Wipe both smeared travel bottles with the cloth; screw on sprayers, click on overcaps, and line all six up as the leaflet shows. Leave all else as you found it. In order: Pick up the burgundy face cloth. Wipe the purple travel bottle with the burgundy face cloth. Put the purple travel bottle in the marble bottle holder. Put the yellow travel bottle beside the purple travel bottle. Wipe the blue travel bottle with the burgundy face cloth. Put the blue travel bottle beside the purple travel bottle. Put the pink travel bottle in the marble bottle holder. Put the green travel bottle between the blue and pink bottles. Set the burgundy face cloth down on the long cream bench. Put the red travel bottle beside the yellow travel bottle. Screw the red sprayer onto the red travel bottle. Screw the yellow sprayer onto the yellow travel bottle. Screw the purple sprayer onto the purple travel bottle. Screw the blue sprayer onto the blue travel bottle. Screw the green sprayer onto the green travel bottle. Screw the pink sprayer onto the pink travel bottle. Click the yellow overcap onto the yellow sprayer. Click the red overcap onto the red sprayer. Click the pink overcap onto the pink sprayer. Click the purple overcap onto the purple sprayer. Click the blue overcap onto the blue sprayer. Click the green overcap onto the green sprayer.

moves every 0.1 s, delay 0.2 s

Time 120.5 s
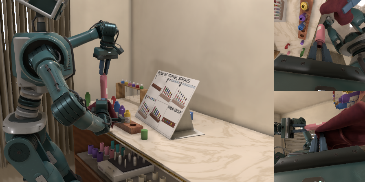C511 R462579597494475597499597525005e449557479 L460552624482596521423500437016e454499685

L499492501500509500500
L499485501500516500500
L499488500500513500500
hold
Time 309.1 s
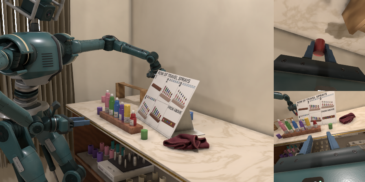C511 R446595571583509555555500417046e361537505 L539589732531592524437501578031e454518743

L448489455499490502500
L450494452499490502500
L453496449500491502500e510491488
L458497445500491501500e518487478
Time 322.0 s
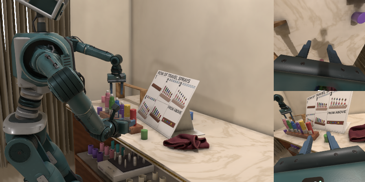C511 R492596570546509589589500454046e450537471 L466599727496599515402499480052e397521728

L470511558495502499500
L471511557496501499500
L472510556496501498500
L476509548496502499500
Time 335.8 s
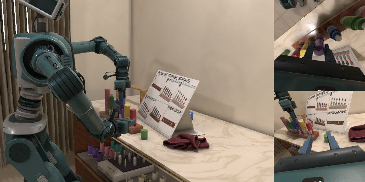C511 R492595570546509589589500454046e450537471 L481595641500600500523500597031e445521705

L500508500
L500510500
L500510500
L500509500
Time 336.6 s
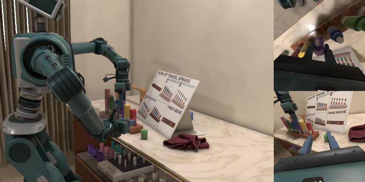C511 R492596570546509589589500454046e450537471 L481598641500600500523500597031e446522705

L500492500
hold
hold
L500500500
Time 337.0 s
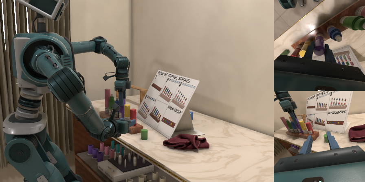C511 R492595570546509589589500454046e450537471 L481595641500600500523500597031e446520705

L500501500
L500505500
L500509500500500500514
L500507500500500500511
hold
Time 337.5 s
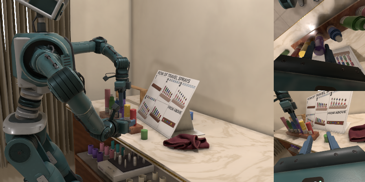C511 R492595570546509589589500454046e450537471 L481597642500600500523500597031e446521705

hold
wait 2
R500498500 L500498500
R500492500e500492500 L500493500e500492500
R500484500e501484500 L500485500e501483500
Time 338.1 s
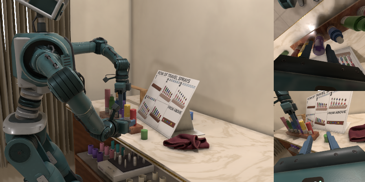C511 R492595570546509589589500454046e450537471 L481598642500600500523500597042e446522705

R500477500e499479499 L500477500e500478500
R500477500e497480498 L499477500e500480500
R500480500e498481499 L499479500e500481500
R500480500e500480500 L500479500e500480500
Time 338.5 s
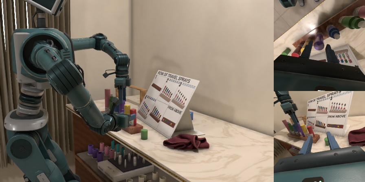C511 R492588570546509589589500454046e449531471 L481590642500600500523500597042e446516705

R500481500e501481500 L501481500e501481500
R500482500e500482500 L500482500e500482500
R500483500e500482500 L500483500e501483500
R500480500e500479500 L500480500e500480500
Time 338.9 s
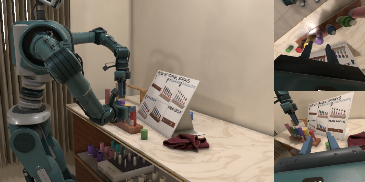C511 R492580570546509589589500454046e449523470 L481582642500600500523500597042e446508705

R500480500e502479501 L500480500e501479499
R500485500e504482502 L500485500e501482499
Re503490502 Le501490499
hold
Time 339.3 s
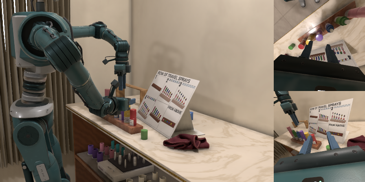C511 R492572570546509589589500454046e449515471 L481574642500600500523500597042e446499705

R500500500
hold
hold
L500499500 B500500499
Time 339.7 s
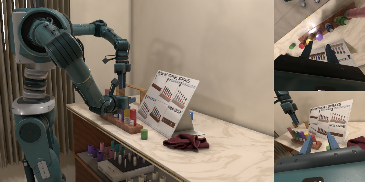C511 R492571570545509589589500454046e450513471 L481573641500600500523500597042e446497705

B502498493
B507494483
B512488470
B517483457
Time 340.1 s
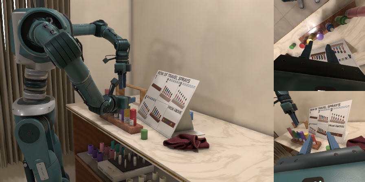C511 R492571569547509588588500453046e449512471 L482573640500600500525500597042e447497704

B521479446
B524476437
B527473430
B529470424
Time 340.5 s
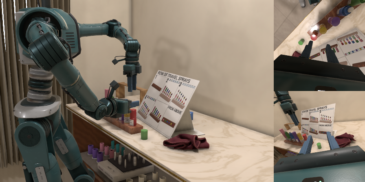C511 R497571549558509581581500442046e442512460 L497573621500600500537500593042e467497692

B529469422
B529469422
B528470423
B527471426
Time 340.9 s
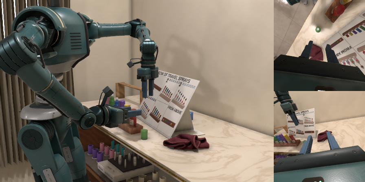C511 R499571517574509566566500425046e426512442 L515573587500600500557500582042e500497663

B525474433
B523477441
B519481451
B515485461
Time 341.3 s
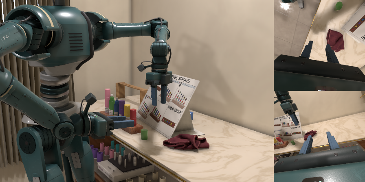C511 R494571486587509549550500413046e406512427 L524573551500600500573500569042e526497627

B510491474
B505496488
hold
hold
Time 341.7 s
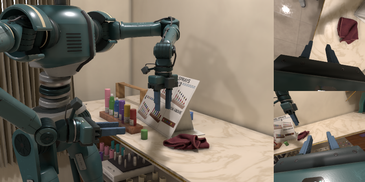C511 R489571472591509540540500409046e394512422 L526573534500600500579500561042e537497606

hold
hold
L506490516500500500510
L513481535
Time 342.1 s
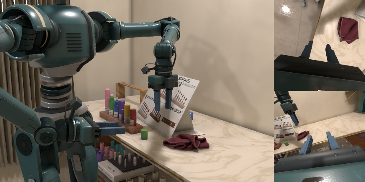C511 R489571472591509540540500409046e394512421 L526573534500600500579500561042e538497605

L519473550500501500500
L521471556500502500500
L522469560500502499500e474490563
L523470562501502499500e469493561
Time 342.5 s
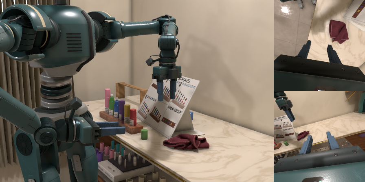C511 R489571472591509540540500409046e394512421 L531565549500600500580500560052e535494619

L523473563501502500500e466500554
L524476564501502500500e463505550
L525480565501502500500
L524483566501502500500
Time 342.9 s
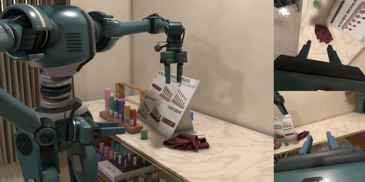C511 R489571472591509540540500409046e394512421 L540553575500600500582500558052e523492645

L525486567501502500500
L526489568501502500500
L526493568501502499500
L526496569501502499500
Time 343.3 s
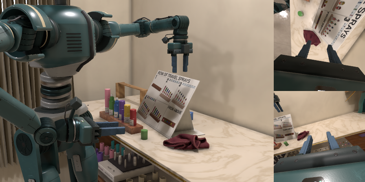C511 R489571472591509540540500409046e394512421 L550546602500600499583500555052e507497661

L526499569
L526500568501502500500
L526500568
L526502569501502499500
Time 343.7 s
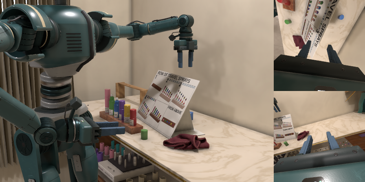C511 R489571472591509540540500409046e394512421 L560544630500600499585501553052e497501668

L525512565
L523524559502502499500
L517544542502502500500
L511561525501502500500
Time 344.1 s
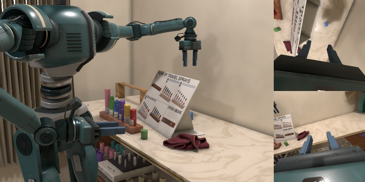C511 R489571472591509540540500409046e394512421 L570547658500600498586501551052e496501668

L506570510
L503571503501501499500
L501569500e517503489
L501563500
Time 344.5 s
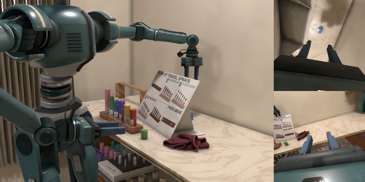C511 R489571472591509540540500409046e394512421 L574572667499600499587501549052e500502666

L502552500
L500544500
L500538500
L500534500
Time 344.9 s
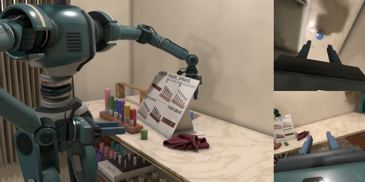C511 R489571472591509540540500409046e394512421 L574596667500600500588500548052e508504661

L501521500
hold
hold
hold
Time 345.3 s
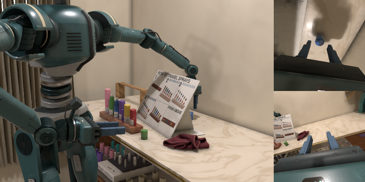C511 R489571472591509540540500409046e394512421 L574608667500600500588500548052e513509655

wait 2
L500501500
hold
L500501500
hold
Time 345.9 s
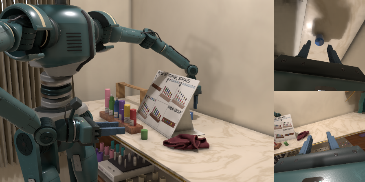C511 R489571472591509540540500409046e394512421 L574608667500600500588500548052e513509655

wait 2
L499513501
L499524502
L500526502
L501519501
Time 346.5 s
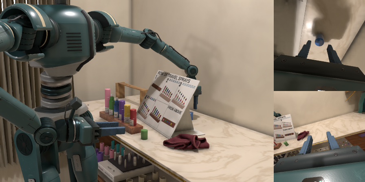C511 R489571472591509540540500409046e394512421 L574610667500600500588500548052e514511655

L500511500
hold
hold
L500500500500500500460
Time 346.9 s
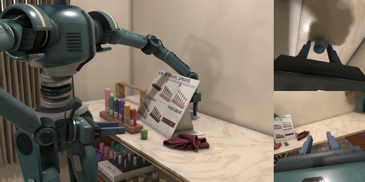C511 R489571472591509540540500409046e394512421 L574618668500600500588500548052e517517650

L500500500500500500460
L500500500500500500460
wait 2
L500500500500500500460
L500500500500500500467
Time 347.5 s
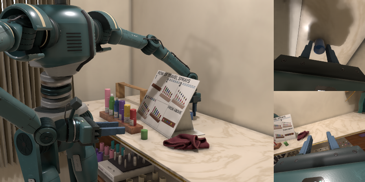C511 R489571472591509540540500409046e394512421 L574618668500600500588500548038e517517650

hold
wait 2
L500486500
L500471500
L499460500
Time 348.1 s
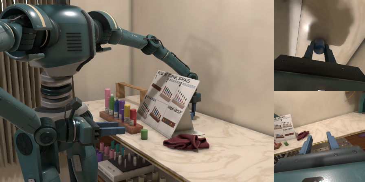C511 R489571472591509540540500409046e394512421 L574618668500600500588500548031e517517650

L500456500
L500446500
L500438500
L499433500
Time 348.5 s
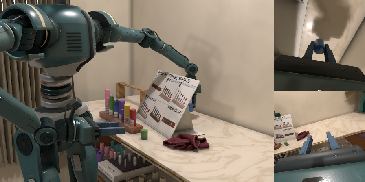C511 R489571472591509540540500409046e394512421 L574604668500600500588500548031e511508658

L499433500
L499433501
L499434499500501501500
L495436494
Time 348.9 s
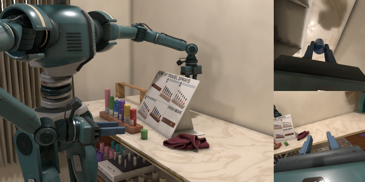C511 R489571472591509540540500409046e394512421 L574576668501600500587499548031e501502666

L490439487
Re500500501 L479454472e487506507
L468472457
L462490448
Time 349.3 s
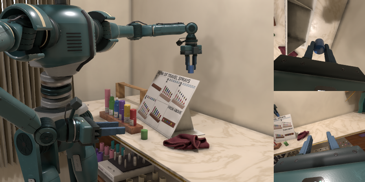C511 R489571472591509540540500409046e394512421 L572550665501600500588499548031e496501668

L459502445
L460513445
L461521447e487507504
L462528449e492507502
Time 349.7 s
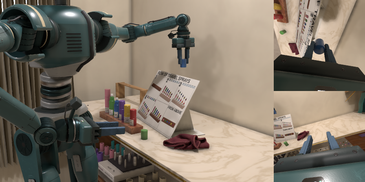C511 R489571472591509540540500409046e394512421 L558543646501600501588498548031e488504672

L464532450
L466537452
L467539455499500502500
L472535462
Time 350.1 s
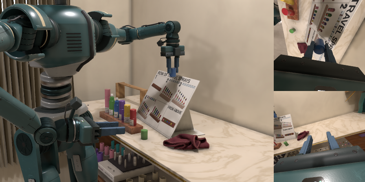C511 R489571472591509540540500409046e394512421 L542553625501600501588498548031e484506673

L478527471
L487516484
L495506494
hold
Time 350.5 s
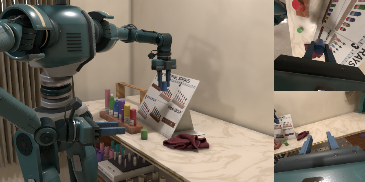C511 R489571472591509540540500409046e394512421 L531567610500600501588499548031e489504671

hold
B500500501
B499500507
B498499519
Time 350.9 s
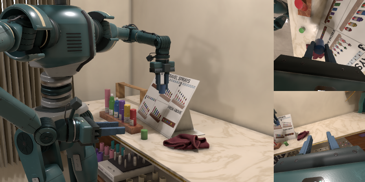C511 R489571472591509540540500409046e394512421 L530568608500600500588500548031e490504671

B497498534
B496497547
B495497557
B495496567
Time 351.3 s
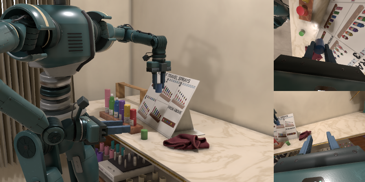C511 R494571476588509546547500412046e400512420 L525568615500600500584500554031e483504674

B494496573
B494496576
B494496576
B494495575
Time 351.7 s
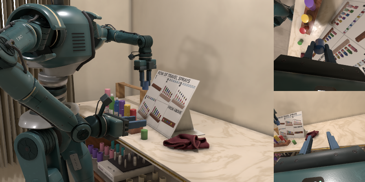C511 R505571491577509563563500422046e423512417 L508568633500600500572500569031e456504683

B494495571
B495496563
B496497552
B497498540
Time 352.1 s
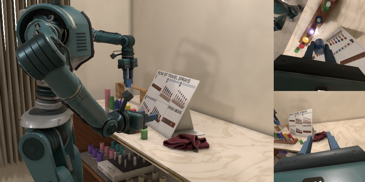C511 R513571509562509578578500438046e449512420 L486568649500600500556500583031e425504686

B498499527
B499500513
hold
hold
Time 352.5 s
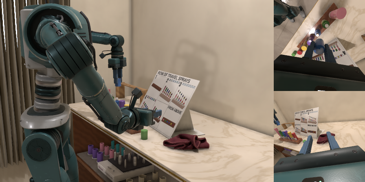C511 R516571519554509584584500446046e464512424 L474568655500600500546500589031e406504685

hold
hold
L500508500
L500519499
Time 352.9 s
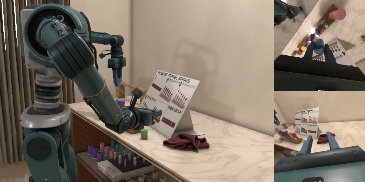C511 R516571519554509584584500446046e465512424 L474568655500600500546500589031e406504685

L501528499
L501530500
L500520500
L500507500
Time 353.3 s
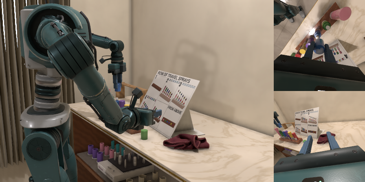C511 R516571519553509584584500446046e465512424 L474577655500600500546500589031e408503685

hold
hold
L498510496
L496519494
L496523495
